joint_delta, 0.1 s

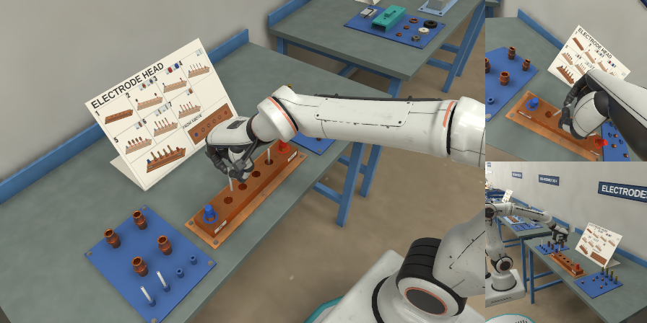R joints -13 -16 124 -15 37 -1, 538 120 145, 4 2 -100, 99 13 5, 0, tips 25 54 154, 27 77 156, 10 62 94, -14 59 84, -30 58 76. Torso joints 408. Base. Camera 46 449 826, 54 -41 -73, -66 -75 -7

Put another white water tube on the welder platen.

R578507504584477378500t500503499i500498499m500500501r500500500l501500501 B500500500
